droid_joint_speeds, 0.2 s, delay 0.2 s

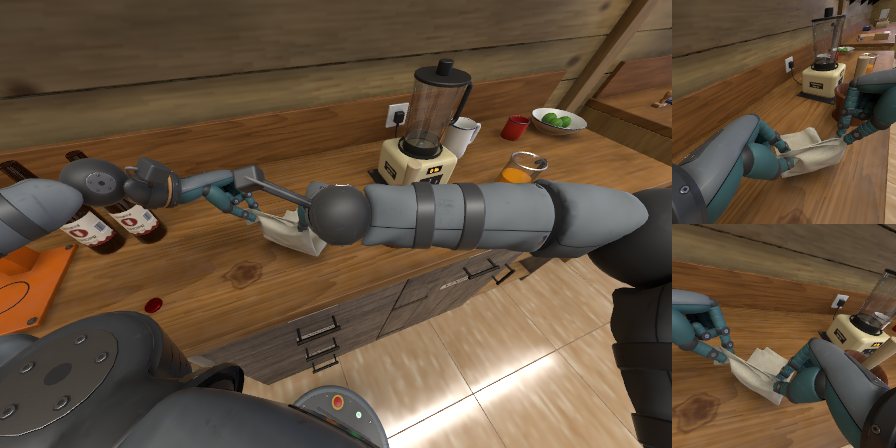R joints 102 -3 -93 106 -125 69 -68, 356 217 156, -3 40 -91, 96 25 8, 0, tips 15 38 126, 17 53 126, 6 45 63, -10 43 56, -22 42 51. L joints 79 121 -81 127 115 -36 12, 338 329 152, 18 -48 -86, -98 -14 -12, 0, tips 15 -39 125, 19 -53 126, 6 -45 63, -10 -43 56, -22 -42 51. Torso joints 731. Camera 123 37 489, 59 28 -76, 43 -90 0

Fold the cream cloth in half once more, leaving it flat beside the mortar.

[0.00, 0.00, 0.00, 0.00, 0.00, 0.00, 0.00, 1.00, 0.000, 0.000, 0.000, 0.000, 0.000, 0.000, 0.000, 0.000, 0.000, 0.000, 0.000, 0.000, 0.000, 0.000, 0.000, 0.00, 0.00, 0.00, 0.00, 0.00, 0.00, 0.00, 1.00, 0.000, 0.000, 0.000, 0.000, 0.000, 0.000, 0.000, 0.000, 0.000, 0.000, 0.000, 0.000, 0.000, 0.000, 0.000, 0.000]
